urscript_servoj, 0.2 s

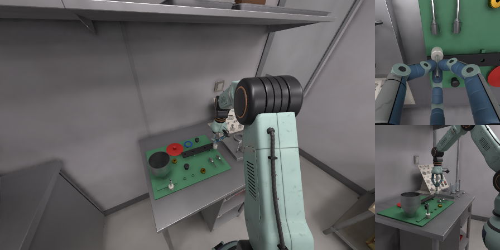R joints 30 25 92 4 56 -82, 447 -260 131, 0 -1 -100, 65 76 0, 3, tips 0 -10 145, 8 5 145, -8 4 145. Torso joints 280. Base. Camera 48 167 665, 70 -39 -60, -49 -87 0
servoj([0.5223, 0.4395, 1.6101, 0.0751, 0.9733, -1.4293])
rq_move(249)
set_thumb([0.000, -0.010, 0.145])
set_index([0.008, 0.005, 0.145])
set_middle([-0.008, 0.004, 0.145])
set_torso([0.280])
set_base([0.000, 0.000, 0.0000])

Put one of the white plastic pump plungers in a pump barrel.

servoj([0.5246, 0.4199, 1.5866, 0.0733, 1.0189, -1.4277])
rq_move(220)
set_thumb([0.000, 0.010, 0.132])
set_index([-0.019, -0.011, 0.122])
set_middle([0.019, -0.011, 0.123])
